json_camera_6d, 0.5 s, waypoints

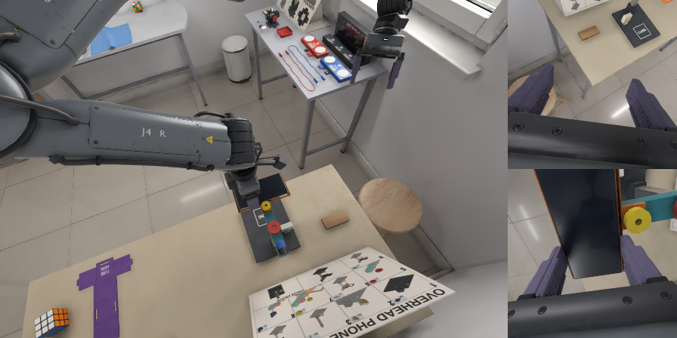R -13 66 638, 10 52 85, 31 80 -52, 70. L 350 -259 677, -17 95 26, -94 -23 25, 94. Base. Camera 818, -10 -51 -86
{"right": {"position": [-0.013, 0.066, 0.638], "rotation": [0.945, -0.315, 0.085, 0.311, 0.796, -0.519], "gripper": 0.070}, "left": {"position": [0.350, -0.259, 0.677], "rotation": [-0.298, 0.201, -0.933, -0.940, -0.233, 0.250], "gripper": 0.094}, "base": [0.000, 0.000, 0.000]}

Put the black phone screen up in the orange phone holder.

{"right": {"position": [-0.012, 0.068, 0.640], "rotation": [0.945, -0.316, 0.082, 0.310, 0.791, -0.527], "gripper": 0.085}, "left": {"position": [0.350, -0.259, 0.677], "rotation": [-0.298, 0.201, -0.933, -0.940, -0.233, 0.250], "gripper": 0.094}, "base": [0.000, 0.000, 0.000]}
